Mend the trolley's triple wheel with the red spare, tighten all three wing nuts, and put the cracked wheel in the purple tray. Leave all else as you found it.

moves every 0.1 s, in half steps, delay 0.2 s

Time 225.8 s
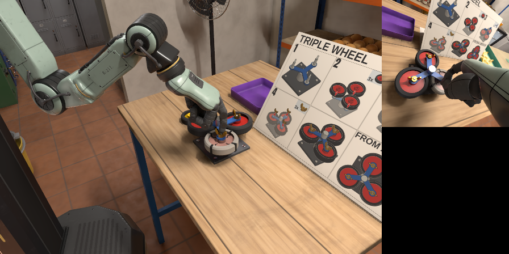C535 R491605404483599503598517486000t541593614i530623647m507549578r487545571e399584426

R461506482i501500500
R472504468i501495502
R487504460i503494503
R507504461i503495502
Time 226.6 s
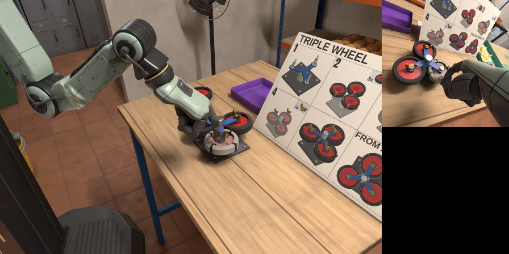C535 R488606396481598503597520486000t541593614i535631645m507549578r487545571e400583423

R513496536
R495498542
R480500538i502501500
R467500524
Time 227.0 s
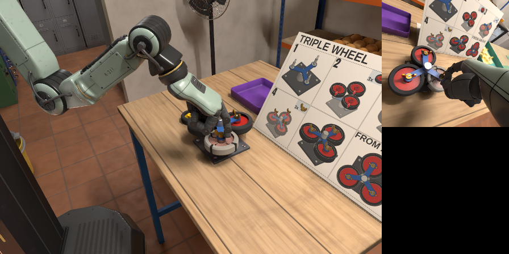C535 R493606401480598503597520485000t541593614i535631645m507549578r487545571e401583425

R457500508
R458498489i502496502
R469498472i500495502
R489500461
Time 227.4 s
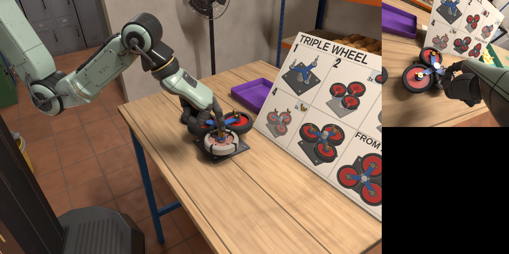C535 R486606405481598503597519485000t541593614i539637643m507549578r487545571e395585426

R507502457i497496501
R523502466i497497501
R535500482i496499500
R537502502i498502499
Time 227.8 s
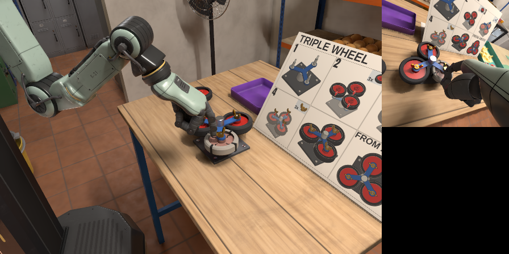C535 R485605397481598503597519486000t541593614i539629646m507549578r487545571e397584423

R535502519i498504499
R521502530i500506498
R502500536i501504499
R492500528i502505498
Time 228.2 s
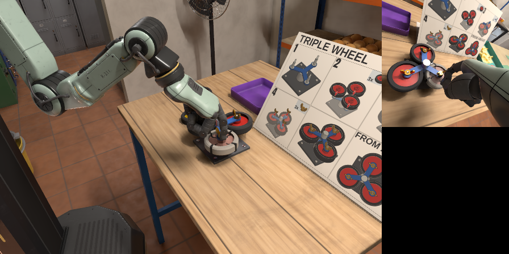C535 R492606398480598503597520485000t541593614i535628646m507549578r487545571e402583423

hold
Ri503500500
Ri504499501
Ri504498501
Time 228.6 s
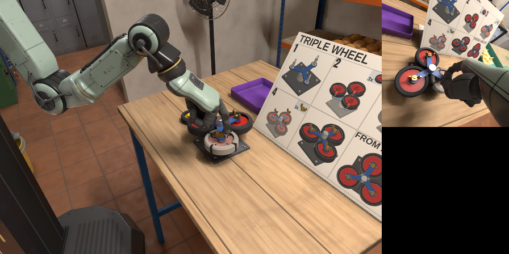C535 R492606402481598503597519485000t541593614i534634644m507549578r487545571e401583425

R490500509
R475500518i503498501
R466500514i503497501
R463500500
